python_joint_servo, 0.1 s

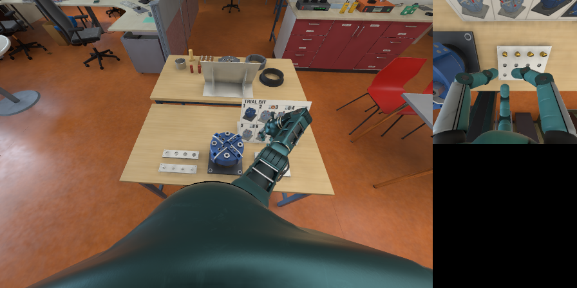R joints 45 50 46 40 -99 89, 510 -334 196, 0 0 -100, -63 -78 0, 29, tips 0 -23 152, 20 12 152, -20 11 152. Torso joints 752. Camera 98 -7 872, 52 -5 -85, -9 -100 0
arm.servo_j([0.789, 0.870, 0.810, 0.703, -1.726, 1.560])
arm.gripper.move(0.029)
arm.move_thumb(0.000, -0.023, 0.152)
arm.move_index(0.020, 0.012, 0.152)
arm.move_middle(-0.020, 0.011, 0.152)
torso.move(0.752)

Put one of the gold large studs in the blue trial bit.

arm.servo_j([0.790, 0.870, 0.826, 0.705, -1.738, 1.571])
arm.move_index(0.020, 0.011, 0.152)
torso.move(0.725)
